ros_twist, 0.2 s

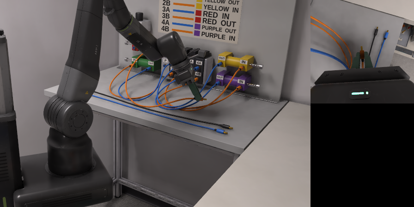R 554 37 90, 43 -27 -86, -53 -85 0, 12. Base. Camera -150 -1106 565, 39 85 -36, 91 -41 4

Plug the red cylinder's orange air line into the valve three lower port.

twist: {linear: {x: -0.209, y: 0.092, z: 0.052}, angular: {x: 0.03, y: 0.02, z: 0.53}}
gripper: {position: 0.000}
cmd_vel: {linear: {x: 0.000, y: 0.000}, angular: {z: 0.00}}
